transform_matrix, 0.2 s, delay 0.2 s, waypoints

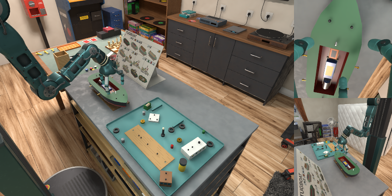R 467 20 977, 3 1 -100, -95 30 -2, 105, tips 0 -65 152, 51 29 152, -51 30 153. Base. Camera 36 -767 1586, 52 58 -63, 74 -67 0
matrix: -0.300 -0.953 0.026 0.467 -0.954 0.301 0.006 0.020 -0.014 -0.023 -1.000 0.977; gripper: 0.105; thumb: 0.000 -0.065 0.152; index: 0.051 0.029 0.152; middle: -0.051 0.030 0.153
base: 0.000 0.000 0.000

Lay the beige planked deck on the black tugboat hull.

matrix: -0.463 -0.886 0.018 0.453 -0.886 0.463 -0.005 -0.073 -0.004 -0.018 -1.000 0.965; gripper: 0.074; thumb: 0.000 -0.052 0.152; index: 0.035 0.020 0.147; middle: -0.035 0.020 0.148
base: 0.000 0.000 -0.001
